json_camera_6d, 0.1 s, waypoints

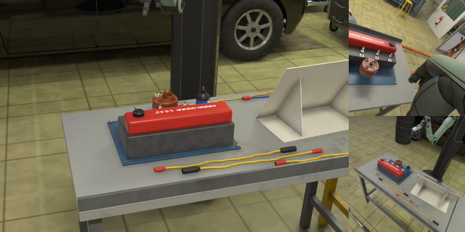R -89 -417 1830, -2 89 46, -35 42 -84, 81, tips 20 -13 147, 20 121 150, 8 53 90, -14 48 80. Base. Camera 843, 2 -89 -46
{"arm": {"position": [-0.089, -0.417, 1.830], "rotation": [0.936, 0.173, -0.305, -0.350, 0.422, -0.836], "gripper": 0.081, "thumb": [0.020, -0.013, 0.147], "index": [0.020, 0.121, 0.150], "middle": [0.008, 0.053, 0.090], "ring": [-0.014, 0.048, 0.080]}, "base": [0.000, 0.000, 0.000]}

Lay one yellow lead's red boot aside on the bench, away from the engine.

{"arm": {"position": [-0.089, -0.416, 1.829], "rotation": [0.936, 0.173, -0.305, -0.351, 0.425, -0.835], "gripper": 0.081, "thumb": [0.019, -0.013, 0.148], "index": [0.020, 0.125, 0.148], "middle": [0.008, 0.053, 0.090], "ring": [-0.014, 0.048, 0.080]}, "base": [0.048, 0.000, 0.020]}
